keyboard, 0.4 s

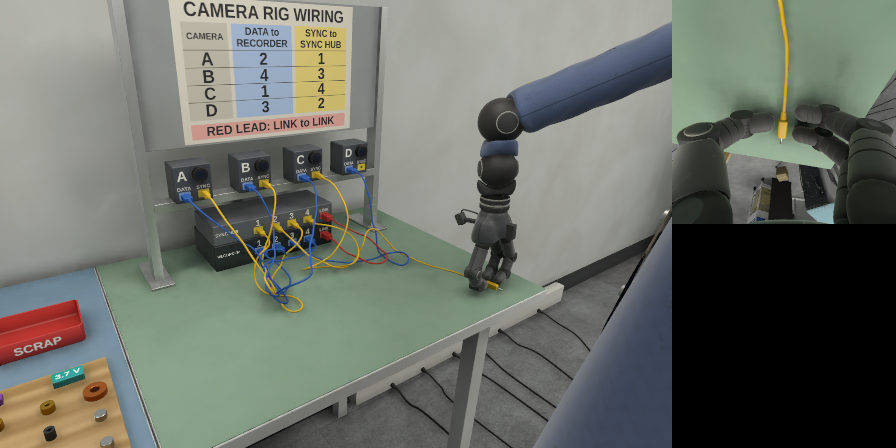R 345 493 861, 5 100 -5, 72 0 69, 22, tips 0 -23 159, 15 22 160, -15 22 160. Base. Camera 1296, 1 38 93, 100 -2 0

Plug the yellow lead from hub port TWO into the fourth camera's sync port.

> d1 r1 x12 thumb 0 6 0 index 0 -7 1 middle 0 -7 1
